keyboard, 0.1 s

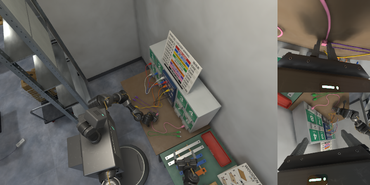R 181 1244 222, -3 57 82, -100 0 -4, 110. L 17 1625 663, 44 74 50, -75 0 66, 23. Base. Camera 1643, -9 86 49, 100 10 0

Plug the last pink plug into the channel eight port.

L> x23
